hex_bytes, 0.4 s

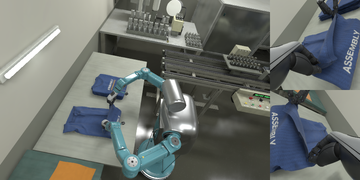R -76 1101 836, 1 100 0, -82 1 -57, 0, tips 15 38 125, 21 51 126, 3 47 124. L -88 1101 580, 1 100 1, 72 0 -69, 0, tips 13 -37 126, 21 -51 126, 3 -53 127. Base. Camera 1219, 9 73 68, 99 -13 0

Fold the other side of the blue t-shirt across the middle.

7EF81780B8007FA820FF88008008008008008008008008007E87E28107F37EF7DAFFF800800800800800800800800800800800800
